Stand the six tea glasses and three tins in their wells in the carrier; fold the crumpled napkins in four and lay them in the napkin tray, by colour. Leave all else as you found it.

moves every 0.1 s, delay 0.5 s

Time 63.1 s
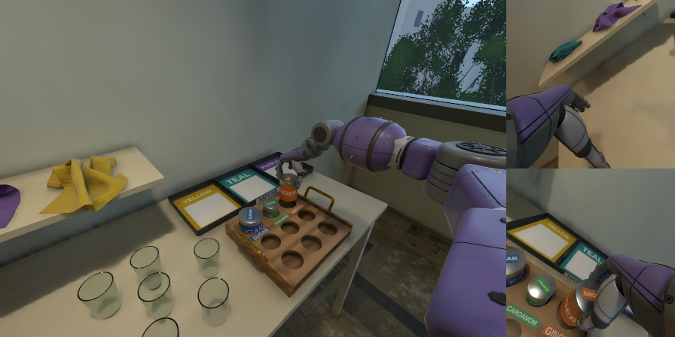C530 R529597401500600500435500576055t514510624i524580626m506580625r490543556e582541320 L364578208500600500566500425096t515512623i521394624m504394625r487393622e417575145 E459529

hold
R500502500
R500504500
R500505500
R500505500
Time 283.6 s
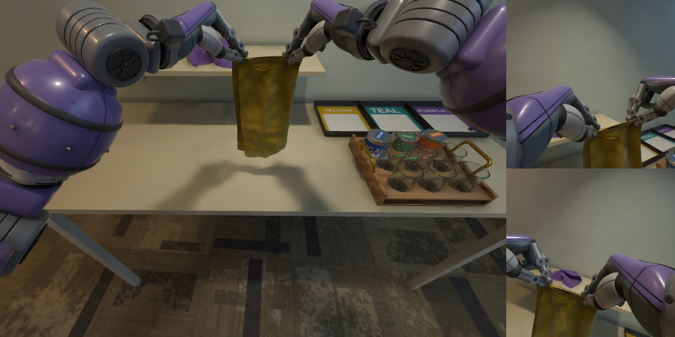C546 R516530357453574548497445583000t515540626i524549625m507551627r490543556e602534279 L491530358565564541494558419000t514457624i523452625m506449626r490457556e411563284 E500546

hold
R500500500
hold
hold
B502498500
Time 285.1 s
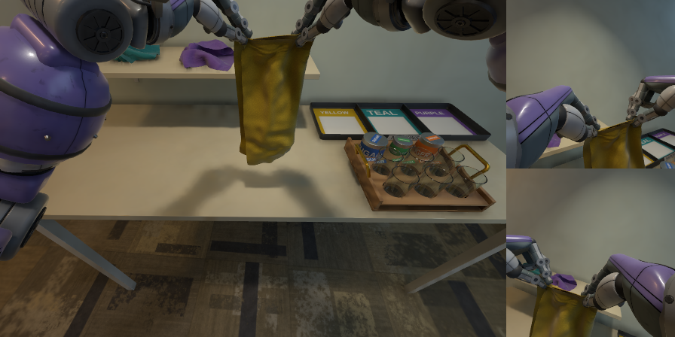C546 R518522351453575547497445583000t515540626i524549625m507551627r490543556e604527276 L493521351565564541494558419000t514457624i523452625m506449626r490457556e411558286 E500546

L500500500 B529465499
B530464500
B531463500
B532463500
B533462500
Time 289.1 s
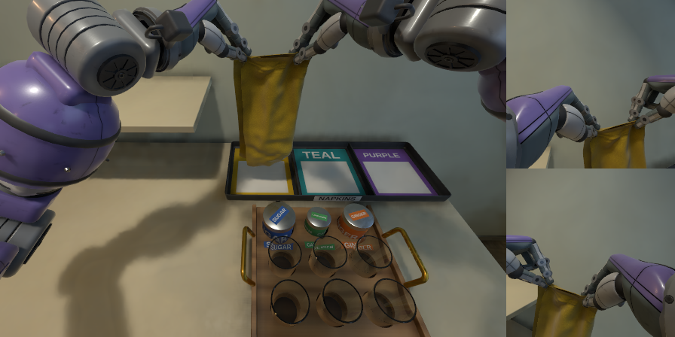C546 R518529348452574547495445583000t515540626i524549625m507551627r490543556e607531274 L493529349561564547501559419000t514457624i523452625m506449626r490457556e412563284 E500546

R499522494500498500500e504506493 L500522493501493500500
R500522496500498500500 L499522496500493500500
R500519504500498500500 L499520503501492501500e506512492
R501518512500498500500 L500518511502492501500
R501516517500498500500 L501516516502492501500
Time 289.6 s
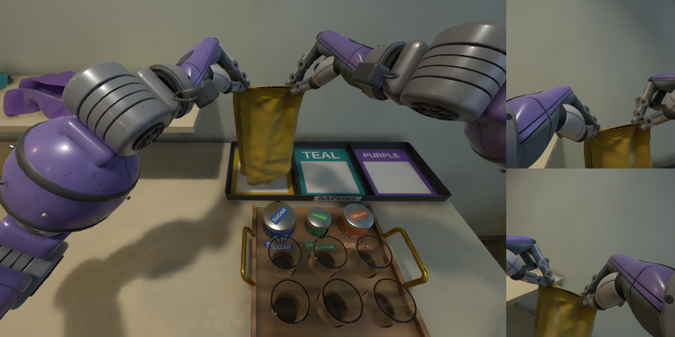C546 R517542344450575544492445583000t515540626i524549625m507551627r490543556e609538270 L492541344554563556513560421000t514457624i523452625m506450626r490457556e415575277 E500546

R501514519500498500500 L501515518502491501500
R501513519500497500500 L501514518503492502500
R502512519 L501513517504493502500
R501512519501498500500 L500514518504494502500
R501513519501498500500 L500514518503494502500
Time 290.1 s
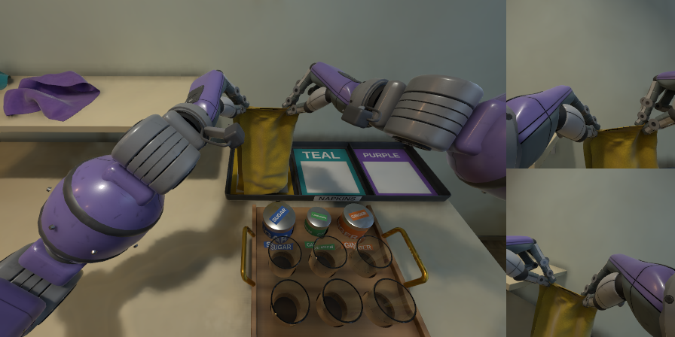C546 R517552346449575543489445583000t515540625i524549625m507551627r490543556e610541269 L492551346546562564522561424000t514457624i524452625m506450626r490457556e418581273 E500546

R502513519501498500500 L500514518503494502500e508503500
R502513518502498500500 L500515518504495502500
R502514518 L500514518504495502500
R501515518501499500500 L500514518504495502500
R502513519501498500500 L500514517504495503500
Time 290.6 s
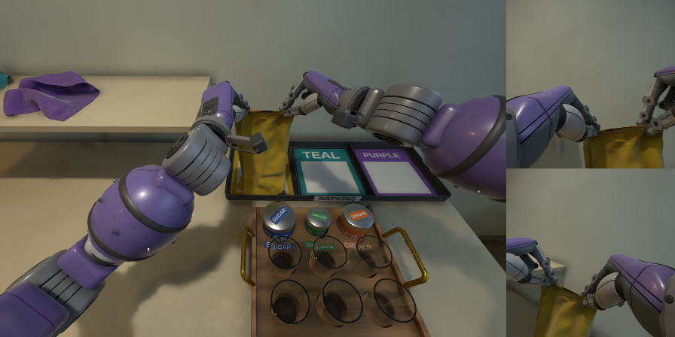C546 R517560357447574541485444582000t515540625i524549625m507551627r490543556e606545272 L492559357534559573530567432000t514457624i524452625m506450626r490457556e426586272 E500546

R501514520501498501500 L500515518503494503500
R502513519502498501500 L499515518503495502500
R502514518502499500500 L499515518504496502500
R502514518 L499515518503500502500e502498504
R502515518501502500500 L498516519502503501500e497496505
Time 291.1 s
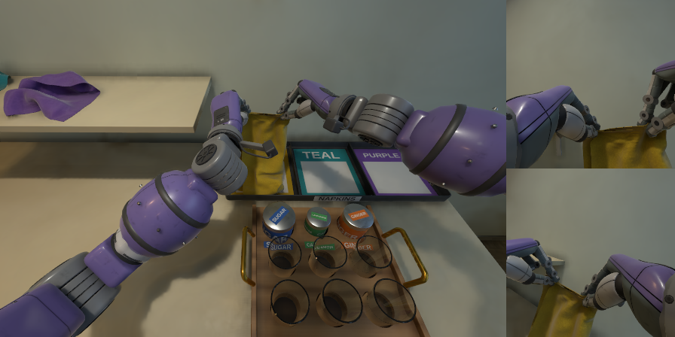C546 R516567366446573540482443580000t515540625i524549625m507551627r490543556e603547275 L492566366526555579533572439000t514457624i524452625m506450625r490457556e430588272 E500546

R501514518502503500500 L497516519502504501500e497496504
R501514518502503500500 L498515519502504501500e499496504
R502514517501503500500 L498514518502505501500
R502514517501503500500 L498515518503505501500t505469484
R502513517502503500500 L498515518503505501500
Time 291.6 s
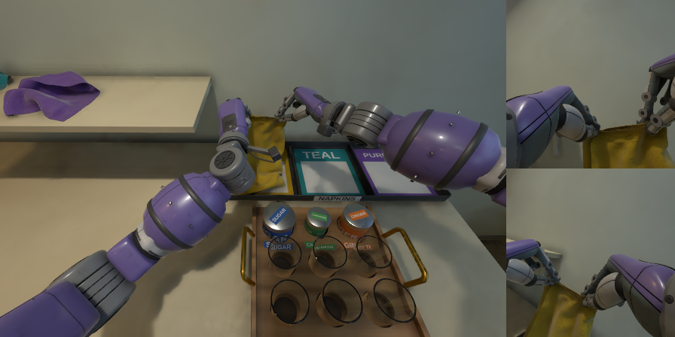C546 R517576376444572541481441578000t515540625i524549625m507551627r490543556e596551281 L493575376521551583532577445000t514457624i524452625m506450625r490457556e436588274 E500546

R502513517502503500500 L498514517502504501500
R502512516501503501500 L498512515501504501500
R501510514501503501500 L498511513501504501500
R501509511501502500500 L498508511501503501500
R501506508 L498505508501502500500
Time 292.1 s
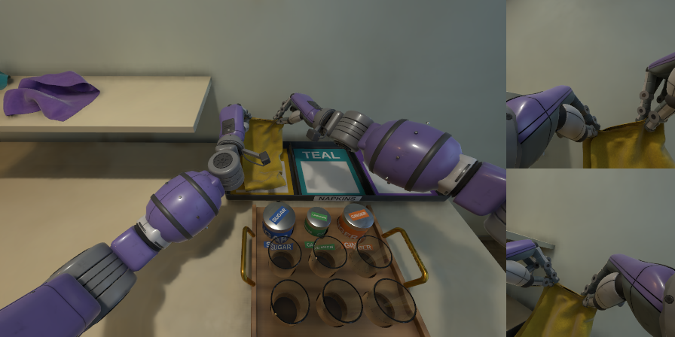C546 R517583385446571545485439578000t515540625i524549625m507551627r490543556e590556284 L493583385527548584526580446000t514457624i523452625m506450625r490457556e436587275 E500546

R501502504 L498503504
R500500501500501500500
hold
hold
R501499496499500500500 L498499496499501500500
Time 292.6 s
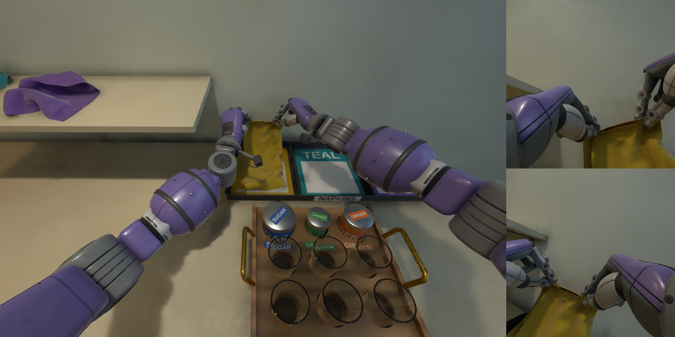C546 R517589392448570549488437577000t515540625i524549625m507551627r490543556e582560287 L493589392532546583520582446000t514457624i523452625m506450625r490457556e439585279 E500546

R500500491497500500500 L498500491497503499500
R500500485495500499500 L497500485495505498500
R500501481494500499500 L497501481494506497500
R499502479493501500500 L497502480494507497500
R499504479493502500500e513498492 L497504480494508498500e472495494
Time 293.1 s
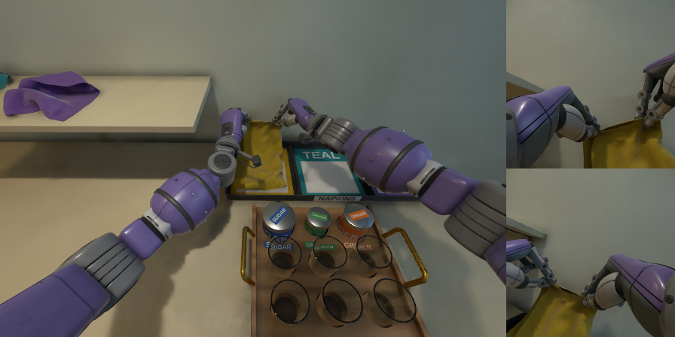C546 R517589392448570549489437577000t515540625i524549625m507551627r490543556e581561287 L493589392532546583520582446000t514457624i523452625m506450625r490457556e439585279 E500546

R499506479493503500500 L498506480494508499500e472492495
R499507479493504500500 L498507480493508499500
R499508480493504499500 L498508480493509498500
R499509480493504500500 L499509481493509498500
R500510481493503500500 L499511482493509498500
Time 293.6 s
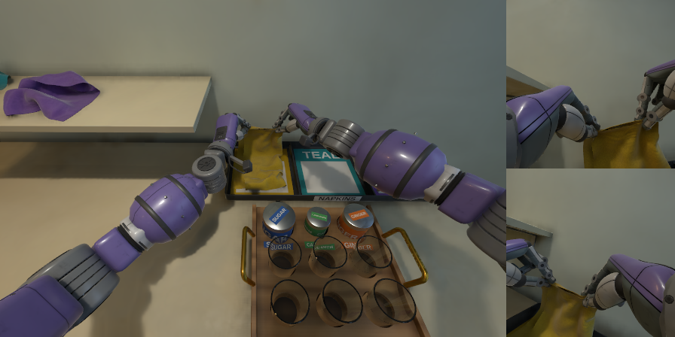C546 R517591382449575542490447584000t515540625i524549625m507551627r490543556e589560282 L492591382544553573516575436000t514457624i523452625m506450626r490457556e427585274 E500546

R500511482493502500500 L499511483493509499500
R500513484493500500500 L499512483492509499500
R500514485492500500500 L499514485492509499500
R500514486492500500500 L499515486492509499500
R499515486492500500500 L499515487492508500500
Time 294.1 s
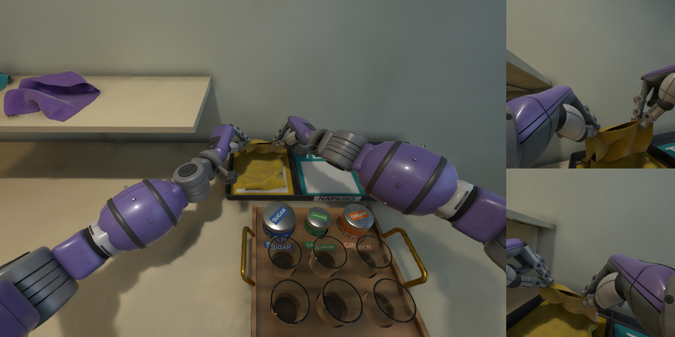C546 R516595372452580536496457590000t515540625i524549625m507551627r490543556e592563278 L491595372554559560509567426000t514457624i523452625m506450626r490457556e417582272 E500546

R499516487493500500500 L499515487493505500500
R499516488495499500500 L499516487493502500500
R500515489496499500500 L499514489494500500500
R500512491496500500500 L499512492496500500500
R500510493497500500500 L500511493496501500500
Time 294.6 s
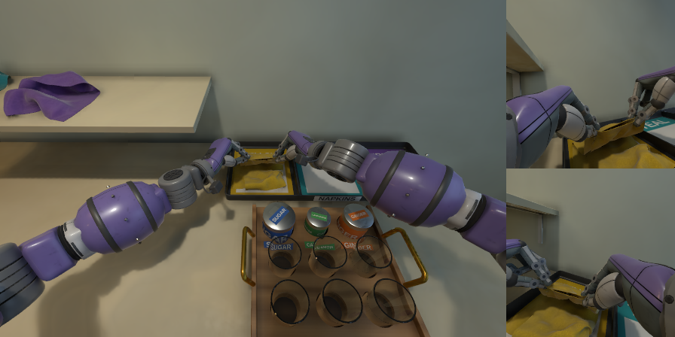C546 R516602363453584525497470595000t515540625i524549625m507551627r490543556e594564275 L491603363563565541497555417000t514457624i523452625m506450626r490457556e408576271 E500546

R500508495498500500500e501499500 L500508495
R501505497 L500504497499500500500
hold
R500500500
hold
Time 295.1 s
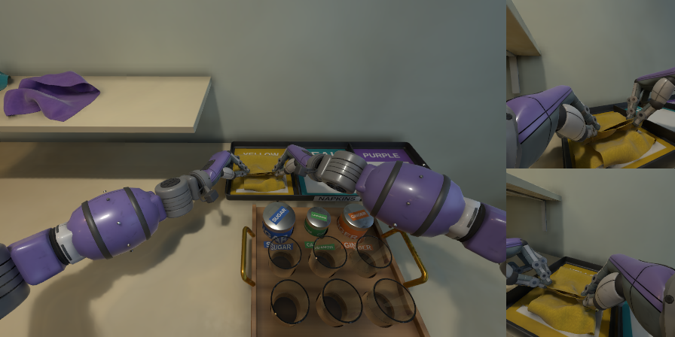C546 R516611356452586517496479598000t515540625i524549625m507551627r490543556e595566273 L491611356565569532494546411000t514456624i523452625m506450626r490457556e405574270 E500546

hold
R500500499 L500500498499500500500
R500500497 L500500496498500500500
R500500494 L500499495497500500500
R500500493 L500500495497500500500
R500500494 L500500495497500500500
R500500495 L500500495497500500500
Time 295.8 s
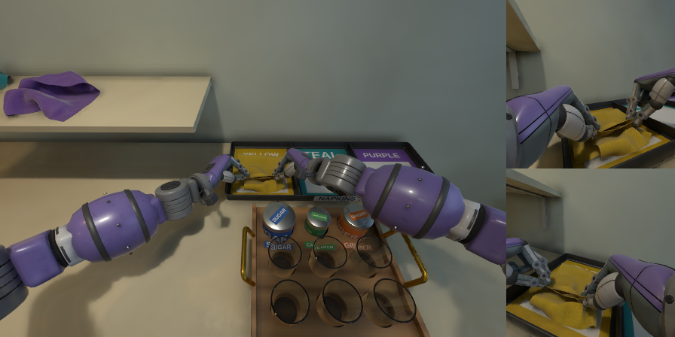C546 R516612355453586516497480598000t515540625i524549625m507551627r490543556e595565273 L491612356565570531494545411000t514456624i523452625m506450626r490457556e405575270 E500546

R500500495 L500500496
R500500496 L500500497499500500500e497494503
L500500498e497495503
Le499498501
hold
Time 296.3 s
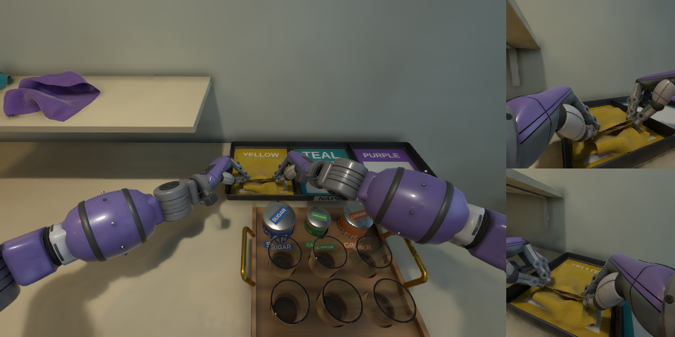C546 R516612353453587516497480598000t515540625i524549625m507551627r490543556e596566272 L491612353565571528495541409000t514456624i523452625m506450626r490457556e403572270 E500546

hold
hold
hold
Rt503531485i495486494m498485491 Lt504473487i496513494m499514491r500501501
Rt502515493i498497498m499496495r500499504 Lt503488494i499500499m500503495r500502504
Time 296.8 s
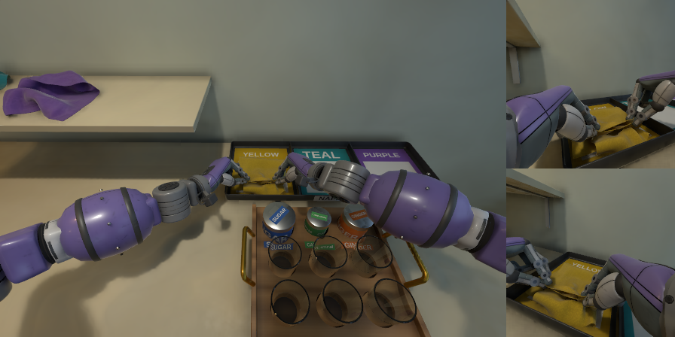C546 R516612351453586516497480598000t515540625i524549625m507551627r490543556e597566271 L491612351565572526495539408000t514456624i523452625m506450626r490457556e402570271 E500546

Rt500497498i500509501m500508499r500500507 Lt502507499i501490500m501491498r500500507
Rt500490499i500514501m501512499r500500507 Lt502514501i502487501m501488500r500502508
Rt501489499i500515500m500513500r500499505 Lt501516501i501486500m500489500r500502506
Rt501491500i500512499m500507500r500498504 Lt500510501i500493500m500494501
Rt500497500i500504499m500502500 Lt500503500m500499500
Rt500500501 Li500501500r500500501
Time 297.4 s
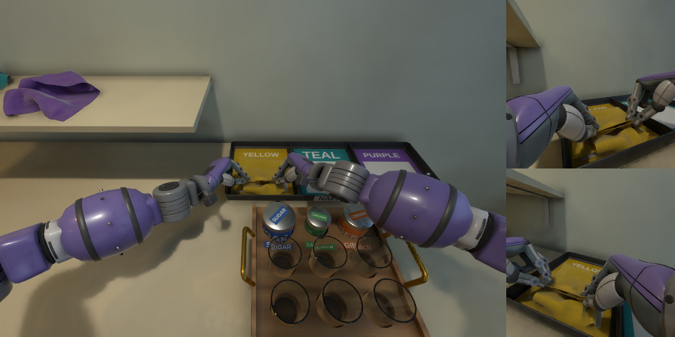C546 R516612351453586516497480598000t514539624i524550625m506553625r490542560e597566271 L491612351565572526494539408000t514456623i523447626m506446625r490458560e402570271 E500546

Lt500499500
Rm500499500
hold
hold
R502499500m500501500 L498499500m500499500
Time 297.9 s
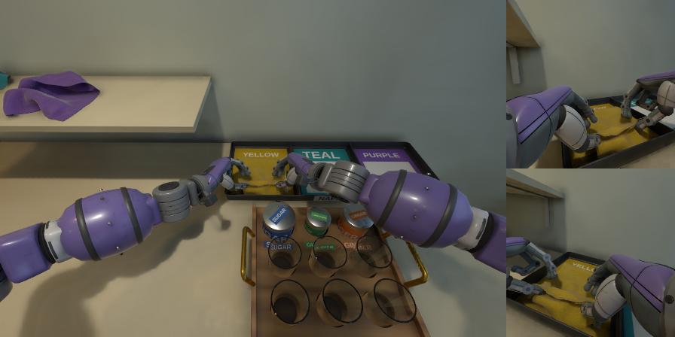C546 R516612351453586516497480598020t515529624i524564625m506564625r490540566e597566271 L491612351565572526495539408020t515471624i524436626m506436625r490460566e402570271 E500546

R506498499 L494498499
R511496498t500499499i500501500 L489496499t500501500i500499500m500498500
R514494498t500499500m500501500 L486494498m500499500
R514491498t500498500i500502500m500502500 L485491498t500502500i500498500m500498500
R512489497 L488489497m500499500
R511486496t500498500i500502500m500502500 L490487496t500502500i500498500m500498500
R508484495 L492485495
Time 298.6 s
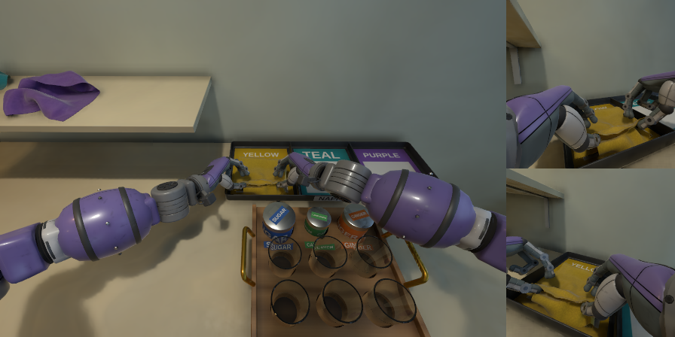C546 R518611351453587516497480598019t515530625i524564625m506564625r490540566e599565270 L489611351565572526494539408019t515470624i524436626m506436625r490460566e400569270 E500546

R505484494t500498500i500502500m500502500 L494483494t500502500i500498500m500498500
R504484493 L495483493
R503483492t500498500i500502500m500502500 L497483493t500502500i500498500m500498500
R502483492e507488497 L498483492t500502500
R501484491t500498500i500502500m500502500 L498484491t500502500i500498500m500498500
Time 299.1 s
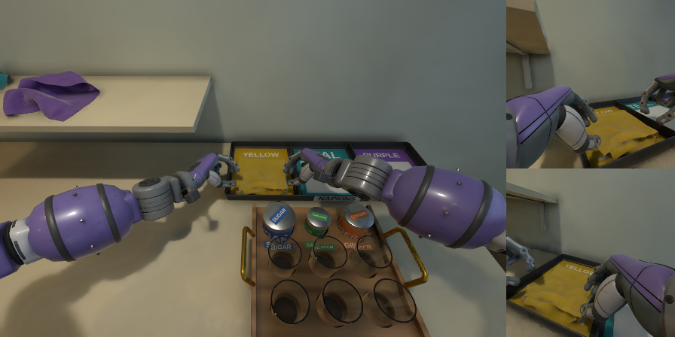C546 R525605349453586517497479598024t515527624i524566625m506567625r490540566e604559267 L483605350565572526495539408024t515473624i524434626m506433625r490460566e394563267 E500546

R501484491 L499484491t500502500
R501484491t500498500i500502500m500502500 L499484491t500502500i500498500m500498500
R501484492 L499484492
R500485492t500498500i500502500 L499485492t500502500i500498500
R501487493 L499487493m500499500
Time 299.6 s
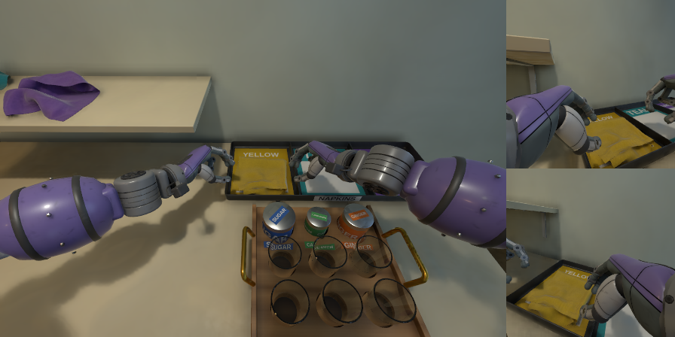C546 R526596345453586517497479598029t515525624i524569625m507569625r490540566e608554264 L480596346565572526495539408029t515475624i524431626m506431625r490460566e389557266 E500546

R501489494t501498500m500501500 L499489494
R500491495 L500492495
R500494497t500499500 L500495497
hold
hold
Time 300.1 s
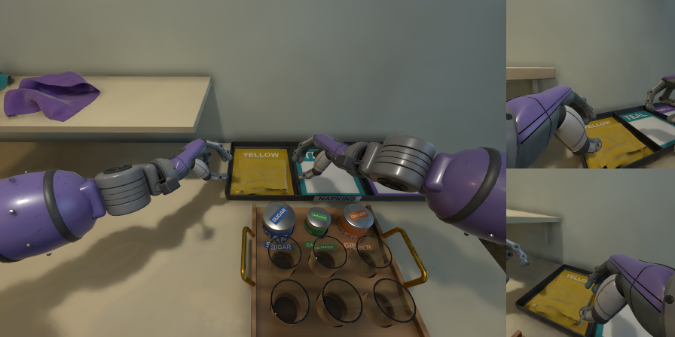C546 R527588340453587517497480598034t514523624i524571625m507571625r490540566e611550262 L480587341565572526495539408034t515478624i524429626m506429625r490460566e386552264 E500546

hold
R499496500502499498500t500499500i500501500m500501500 L500497492502500500500t500502500i500498500m500498500
R498491500505499497500t500498500i500502500m500502500 L501494482504500500500t500503500i500497500m500497500e494499490
R497486500507498495500 L500490474506500500500t501504500i500496500m500496500
R496484500508497494500t500497500i500503500m500502500 L499487470508500501500i500498500m500498500
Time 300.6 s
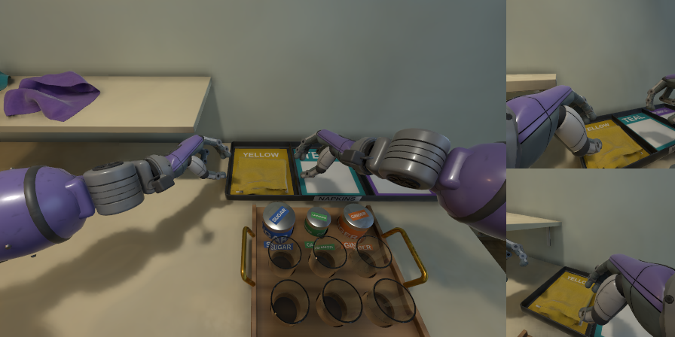C546 R527585339453587516497480598036t515521624i524572625m507572625r490540566e612549262 L480585339565572526495539408035t515478624i524428626m506428625r490460566e385551263 E500546

R495482500510497493500m500502500 L496482475509502505500t500503500i500498500m500498500
R495481499511497493500t500498500i500502500m500502500 L492477484508504509500i500498500m500498500
R495481500511496493500t500498500i500502500m500502500 L488474493507504512500t500502500
R495481501511496493500t500498500i500502500m500502500e500494504 L485471498507504514500t500502500i500498500m500498500
R495481502511497493500t500497500i500503500m500503500 L484470501507505514500
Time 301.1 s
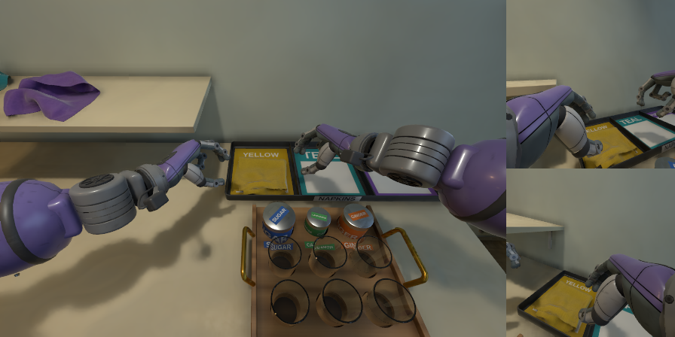C546 R526579339458588523492471595040t515519624i524574625m507574625r490540566e612548262 L479580329564570533494547412043t515482624i524424626m506424625r490460566e381551256 E500546

R495480503511497493500 L484469502507505515500
R493479505511498495500t500497500i500503500m500503500 L484470503507505515500t500501500
R492478507511499497500 L483472505506504514500t500502500i500499500m500499500
R491476510512501498500t500496500i500503500m500503500 L482473510505503510500
R491475512512502499500t501498500 L481474514504503507500t500502500i500498500m500498500
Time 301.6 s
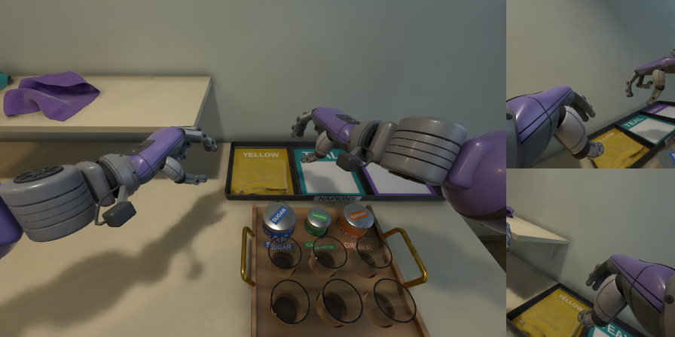C546 R524568340468586539481453586047t515516624i524578625m507578625r490540566e611546264 L472566325550577539476556420048t515485624i524422626m506421625r490460566e376538251 E500546

R491477513511502500500t501496500i500504500m500504500 L481475518503503505500
R492479513510502500500t500498500i500502500m500502500e491500512 L482476521502502503500i500498500m500498500
R492482512509501499500t500496500i500503500m500503500 L484479520502502502500
R494484510508501499500t500498500 L486482518501502502500t500501500
R495487508506501500500t500497500i500503500m500503500 L489486514501501502500
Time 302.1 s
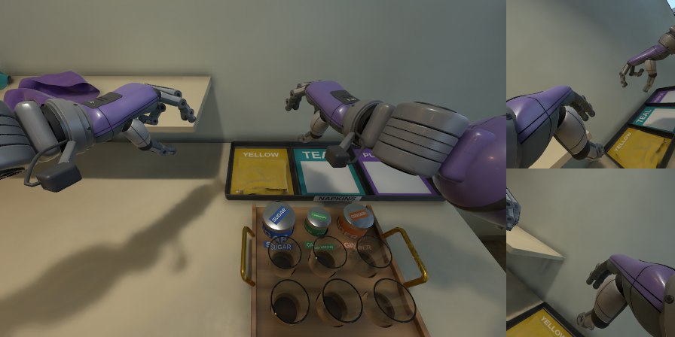C546 R520557344473579555477439576054t514512624i524581625m507582625r490540566e608547268 L463552329536582544460557428051t515486624i524421626m507420625r490460566e374531247 E500546

R496490506505501500500 L492490509
R498495503t500499500 L496494505501500501500
R499499501501500500500 L499498502
hold
R500500500
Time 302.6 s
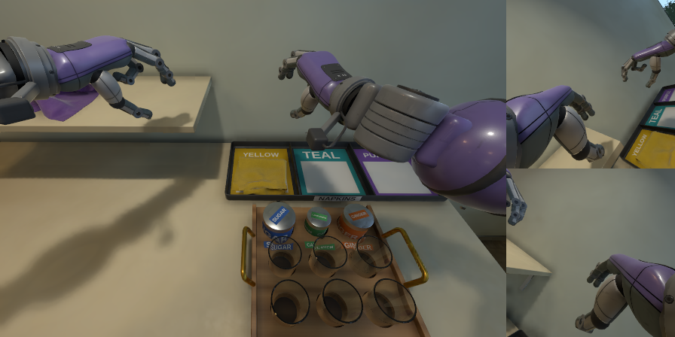C546 R516546351475568569478427564063t515508624i524586625m507586625r490540566e603548275 L454540339533583546453556432054t515488624i524419626m507418625r490460566e375526248 E500546

hold
B499502500
B498505500
B496508500
B495511500
B493514500
B492517500
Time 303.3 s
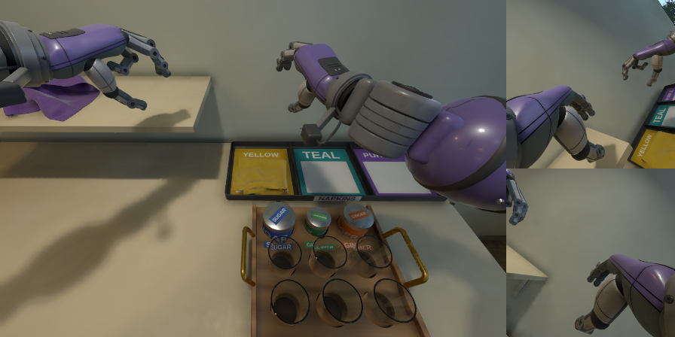C546 R515544352475566571478425562065t515507624i524587625m507587625r490540566e602548276 L453538341532583546453557432054t515488624i524419626m507418625r490460566e375526249 E500546

B491520500
B489523500
B488525500
B487528500
B486530500
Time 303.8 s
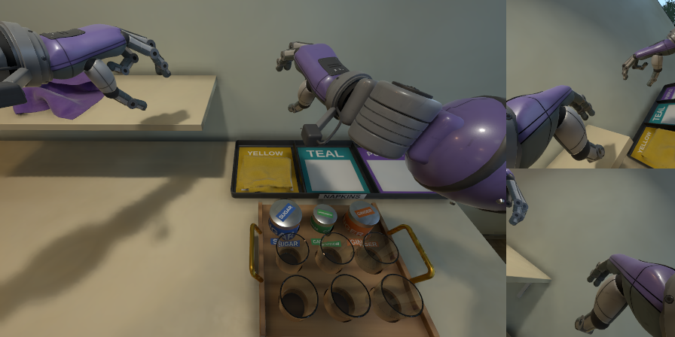C546 R515544352475566571478425562065t515507624i524587625m507587625r490540566e602548276 L453538341532583546453556432054t515488624i524419626m507418625r490460566e375526249 E500546

B485532500
B485533500
B484535500
L500500500 B482537500
B482537500
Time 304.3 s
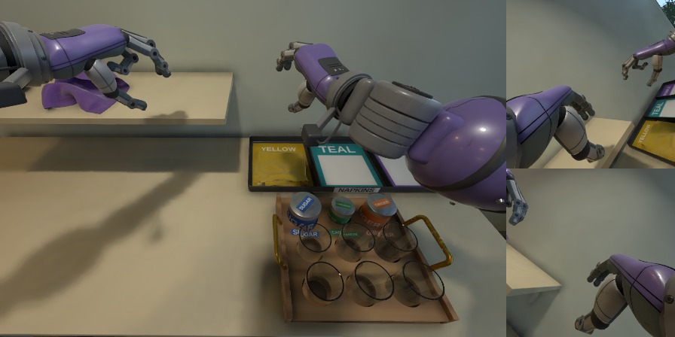C546 R515544352475566571478425562065t515507624i524587625m507587625r490540566e602548276 L453538341532583546453556432054t515488624i524419626m507418625r490460566e375526249 E500546

B482539500
B482539500
B482539500
B482539500
B482539500
